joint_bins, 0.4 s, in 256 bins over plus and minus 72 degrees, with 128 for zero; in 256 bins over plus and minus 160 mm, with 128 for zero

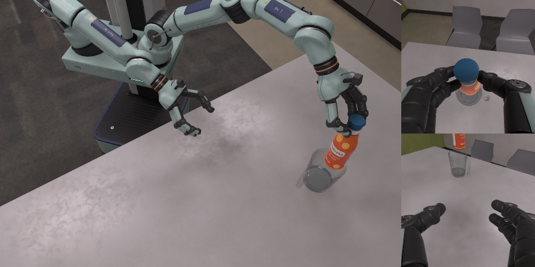R joints -44 60 20 82 142 -6 -81, 453 514 197, 19 82 -53, 98 -22 1, 89, tips 0 -57 177, 15 56 178, -15 55 178. L joints -98 -35 -108 46 -94 75 94, 473 959 361, 35 61 -71, 87 -49 0, 30, tips 0 27 177, 15 -26 178, -15 -25 177. Torso joints 381. Camera 1087 688 1085, -54 -15 -83, -27 96 0

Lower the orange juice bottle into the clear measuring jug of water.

128 128 128 128 128 128 128 151 128 128 128 128 128 128 128 128 128 127 128 128 127 128 128 127 24 128 128 128 128 128 128 128 128 128 128
